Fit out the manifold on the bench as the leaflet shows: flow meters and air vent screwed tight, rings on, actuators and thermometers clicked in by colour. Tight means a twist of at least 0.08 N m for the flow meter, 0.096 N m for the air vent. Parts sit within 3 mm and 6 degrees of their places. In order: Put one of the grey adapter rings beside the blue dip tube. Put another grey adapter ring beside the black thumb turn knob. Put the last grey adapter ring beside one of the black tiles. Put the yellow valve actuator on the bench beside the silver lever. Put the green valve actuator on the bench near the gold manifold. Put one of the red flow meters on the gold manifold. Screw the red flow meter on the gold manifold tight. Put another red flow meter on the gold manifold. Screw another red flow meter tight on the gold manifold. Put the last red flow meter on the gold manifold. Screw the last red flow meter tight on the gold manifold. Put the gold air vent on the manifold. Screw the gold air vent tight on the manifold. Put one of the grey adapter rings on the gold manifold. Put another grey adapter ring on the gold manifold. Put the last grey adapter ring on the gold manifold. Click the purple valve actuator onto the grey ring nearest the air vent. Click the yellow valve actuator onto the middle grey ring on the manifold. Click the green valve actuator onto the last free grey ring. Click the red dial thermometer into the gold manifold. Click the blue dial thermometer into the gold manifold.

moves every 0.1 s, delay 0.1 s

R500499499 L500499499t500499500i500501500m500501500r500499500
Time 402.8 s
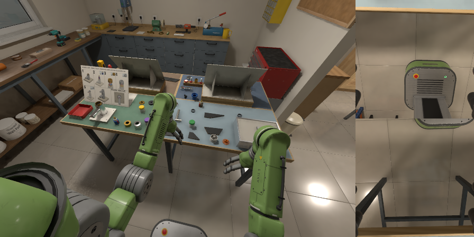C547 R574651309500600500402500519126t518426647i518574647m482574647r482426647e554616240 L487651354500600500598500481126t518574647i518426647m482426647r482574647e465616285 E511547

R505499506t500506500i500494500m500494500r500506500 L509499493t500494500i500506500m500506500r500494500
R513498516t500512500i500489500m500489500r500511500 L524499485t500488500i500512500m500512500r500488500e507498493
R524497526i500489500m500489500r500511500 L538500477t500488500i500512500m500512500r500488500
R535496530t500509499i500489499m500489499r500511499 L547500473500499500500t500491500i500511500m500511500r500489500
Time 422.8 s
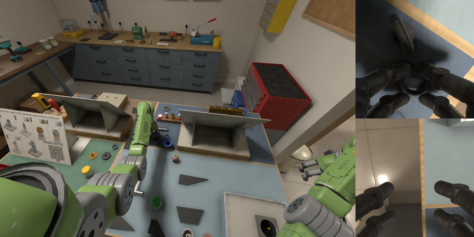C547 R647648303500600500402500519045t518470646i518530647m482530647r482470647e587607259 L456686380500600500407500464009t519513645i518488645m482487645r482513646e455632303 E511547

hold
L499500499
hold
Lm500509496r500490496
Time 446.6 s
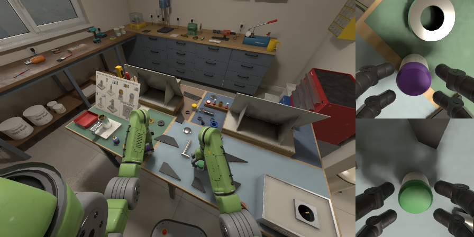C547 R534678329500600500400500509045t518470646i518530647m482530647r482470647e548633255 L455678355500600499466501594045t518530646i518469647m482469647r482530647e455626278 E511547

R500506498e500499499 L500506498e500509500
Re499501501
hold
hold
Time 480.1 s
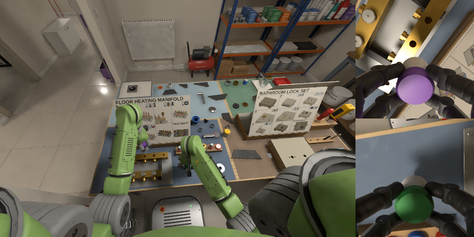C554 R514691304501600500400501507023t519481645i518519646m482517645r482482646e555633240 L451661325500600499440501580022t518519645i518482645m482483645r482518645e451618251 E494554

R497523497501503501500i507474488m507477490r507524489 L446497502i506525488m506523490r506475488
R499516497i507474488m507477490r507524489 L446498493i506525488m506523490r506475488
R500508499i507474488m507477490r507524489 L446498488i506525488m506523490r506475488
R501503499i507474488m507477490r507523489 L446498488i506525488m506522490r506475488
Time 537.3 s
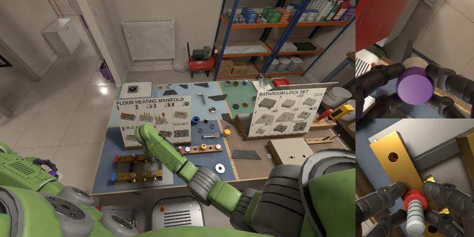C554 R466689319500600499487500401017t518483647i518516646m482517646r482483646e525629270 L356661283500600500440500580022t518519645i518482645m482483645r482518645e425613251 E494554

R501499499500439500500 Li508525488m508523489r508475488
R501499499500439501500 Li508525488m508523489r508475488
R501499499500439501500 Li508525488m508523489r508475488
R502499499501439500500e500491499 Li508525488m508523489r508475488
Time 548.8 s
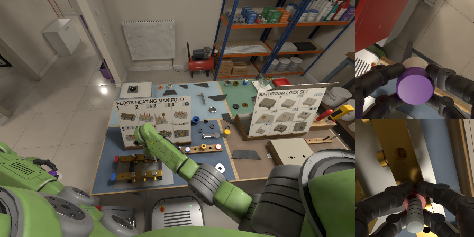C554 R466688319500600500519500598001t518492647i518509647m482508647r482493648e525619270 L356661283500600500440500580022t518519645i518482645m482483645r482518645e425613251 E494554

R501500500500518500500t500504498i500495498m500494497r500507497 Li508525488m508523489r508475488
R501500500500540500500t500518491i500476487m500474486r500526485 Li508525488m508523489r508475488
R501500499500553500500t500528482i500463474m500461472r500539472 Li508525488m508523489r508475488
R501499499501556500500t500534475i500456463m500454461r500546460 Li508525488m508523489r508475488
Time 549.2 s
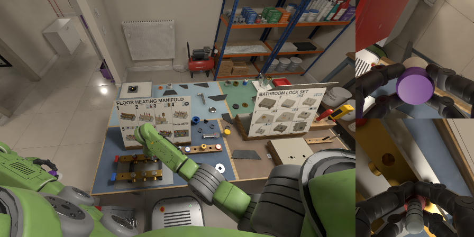C554 R466689319500600500560500580000t519496646i518506646m482505646r482495647e525621270 L356661283500600500440500580022t518519645i518482645m482483645r482518645e425613251 E494554

R501499499501557500500t499532476i500457464m500455462r500545461 Li508525488m508523489r508475488
R501499499500557500500 Li508525489m508523490r508475488
R501499500500557500500i500457465 Li508525489m508523490r508475488
R501499500500556500500 Li508525488m508523489r508475488
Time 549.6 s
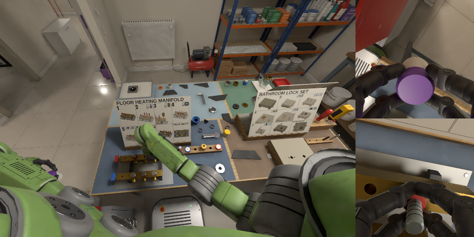C554 R466689319501600500599500511000t519497646i518506646m482504646r482495647e525624270 L356661283500600500440500580022t518519645i518482645m482483645r482518645e425613251 E494554

R501499500501556500500 Li508525488m508523489r508475488
R501499500501557500500 Li508525489m508523490r508475488
R501499500500557500500 Li508525489m508523490r508475488
R501499500500556501500 Li508525488m508523489r508475488
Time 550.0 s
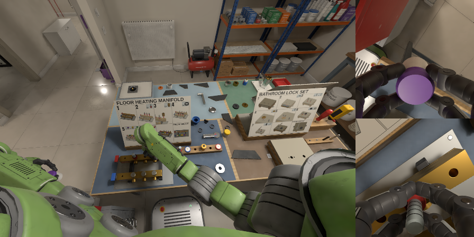C554 R466689319500600500577499436000t519497645i518506646m482505646r482496647e525627270 L356661283500600500440500580022t518519645i518482645m482483645r482518645e425613251 E494554

R501499500500557500500 Li508525488m508523489r508475488
R501499499500557500500 Li508525489m508523490r508475488
R501499499500556500500 Li508525489m508523490r508475488
R501499499500556500500 Li508525488m508523489r508475488
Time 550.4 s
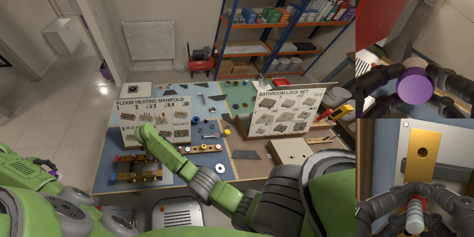C554 R466689319500600500508500400000t519497645i518506646m482505646r482496647e525629270 L356661283500600500440500580022t518519645i518482645m482483645r482518645e425613251 E494554

R501499500500557500500 Li508525488m508523489r508475488
R501499499500557500500 Li508525489m508523490r508475488
R501499499500556500500 Li508525489m508523490r508475488
R501499500500556500500e499501501 Li508525488m508523489r508475488
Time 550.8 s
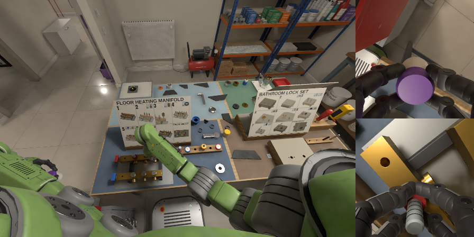C554 R466689319500600500434500425000t519497645i518506646m482505646r482496647e525632270 L356661283500600500440500580022t518519645i518482645m482483645r482518645e425613251 E494554

R501499500500557500500 Li508525488m508523489r508475488
R501499499500557500500 Li508525489m508523490r508475488
R501499499500557500500 Li508525489m508523490r508475488
R501499499500556500500 Li508525488m508523489r508475488
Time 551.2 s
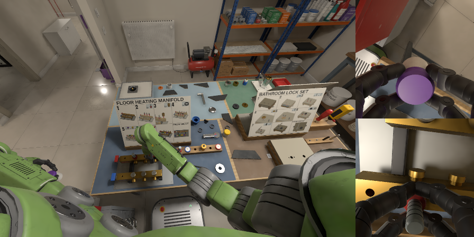C554 R466689319500600500400500497000t519497645i518506646m482505646r482496647e525633270 L356661283500600500440500580022t518519645i518482645m482483645r482518645e425613251 E494554

R501499499500556500500 Li508525488m508523489r508475488
R501499499500557500500 Li508525488m508523489r508475488
R501499499500557501500 Li508525489m508523490r508475488
R501499499500555501500 Li508525488m508523489r508475488
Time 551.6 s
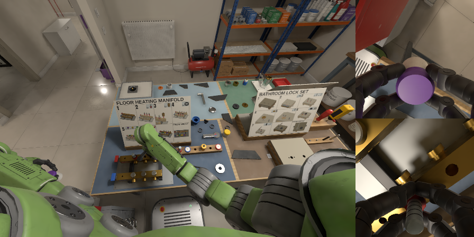C554 R466689319500600500429500570000t519497645i518506646m482504646r482495647e525635270 L356661283500600500440500580022t518519645i518482645m482483645r482518645e425613251 E494554

R501499499500538500500 Li508525488m508523489r508475488
R501499500500517500500 Li508525488m508523489r508475488
Li508525489m508523490r508475488
Li508525488m508523489r508475488
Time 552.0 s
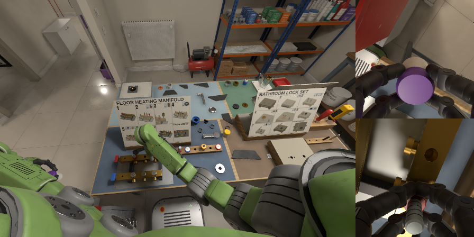C554 R466689319500600500456500590000t519497645i518506646m482504646r482495647e525636270 L356661283500600500440500580022t518519645i518482645m482483645r482518645e425613251 E494554

Rt499531478 Li508525488m508523489r508475488
R501498499500500500500t499524483i500464474m500463472r500537471 Li508525488m508523489r508475488
Rt500507494i500485491m500485490r500515489 Li508525489m508523490r508475488
Rt500490500i500506500m500507499r500493499 Li508525488m508523489r508475488
Rt499488501i500511501m500512500r500488500 Li508525488m508523489r508475488
Rt499490502 Li508525488m508523489r508475488
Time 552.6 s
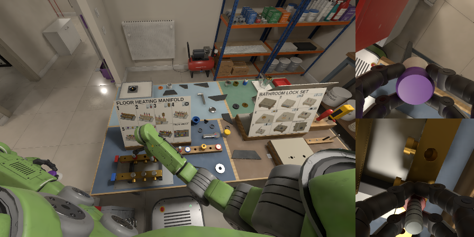C554 R466689319500600500456500590000t519492645i518506645m482506645r482493645e525635269 L356661283500600500440500580022t518519645i518482645m482483645r482518645e425613250 E494554

Rt499494502i500510502m500509502r500491502 Li508525489m508523490r508475488
Ri500504501m500504501r500496501 Li508525488m508523489r508475488
R501500499500499500500t500499500r500499500 Li508525488m508523489r508475488
R501500500500481500500 Li508525488m508523489r508475488
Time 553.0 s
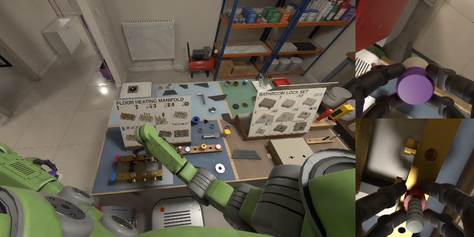C554 R466689319500600500456500590018t518484647i518517647m482517647r482483647e525635270 L356661283500600500440500580022t518519645i518482645m482483645r482518645e425613251 E494554

R501500500500458500500 Li508525489m508523490r508475488
R502500499500443500500 Li508525488m508523489r508475488
R502499499500440500500 Li508525488m508523489r508475488
R502500498500439500500 Li508525488m508523489r508475488
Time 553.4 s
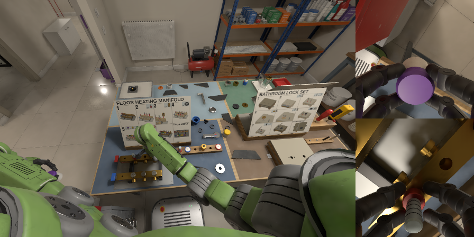C554 R466689319500600500413500549018t518483647i518517647m482517647r482483646e525634270 L356661283500600500440500580022t518519645i518482645m482483645r482518645e425613251 E494554

R501499499500439500500 Li508525489m508523490r508475488
R501499499500439500500 Li508525488m508523489r508475488
R501499499500440500500e500491500 Li508525488m508523489r508475488
R501500499500440500500 Li508525488m508523489r508475488
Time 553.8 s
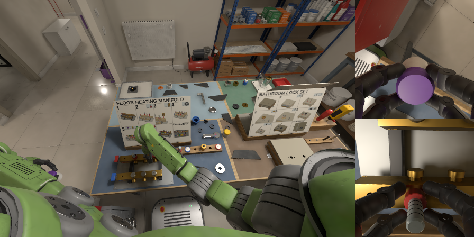C554 R466689319500600500406500466018t518483647i518517647m482517647r482483646e525632270 L356661283500600500440500580022t518519645i518482645m482483645r482518645e425613251 E494554

R501500499500439500500 Li508525489m508523490r508475488
R501499499500439500500 Li508525488m508523489r508475488
R501499499500439500500 Li508525488m508523489r508475488
R501499499500440500500 Li508525488m508523489r508475488
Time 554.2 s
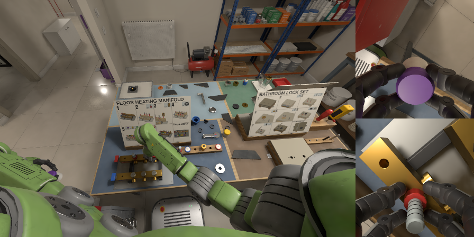C554 R466689319500600500465500406018t518483647i518517647m482517647r482483646e525629270 L356661283500600500440500580022t518519645i518482645m482483645r482518645e425613251 E494554

R501499499500440500500 Li508525489m508523490r508475488
R501499500500439500500 Li508525488m508523489r508475488
R501500499500441501500 Li508525488m508523489r508475488
R501500499500459501500 Li508525488m508523489r508475488
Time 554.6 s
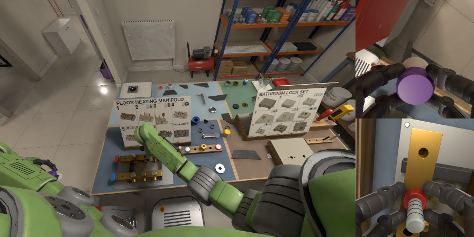C554 R466689319501600500549499413018t518483647i518517647m482517647r482483646e525627270 L356661283500600500440500580022t518519645i518482645m482483645r482518645e425613251 E494554

R501499499500482500500 Li508525489m508523490r508475488
R501498499501496500500 Li508525488m508523489r508475488
R501499499 Li508525488m508523489r508475488
Li508525488m508523489r508475488
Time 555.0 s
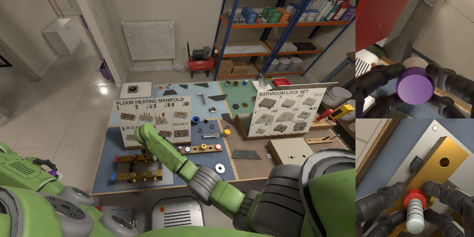C554 R466689319500600500570500428018t518483647i518517647m482517647r482483646e525627269 L356661283500600500440500580022t518519645i518482645m482483645r482518645e425613251 E494554

Li508525489m508523490r508475488
Li508525488m508523489r508475488
Li508525488m508523489r508475488
R502501499 Li508525488m508523489r508475488
Li508525489m508523490r508475488
R501500499 Li508525488m508523489r508475488
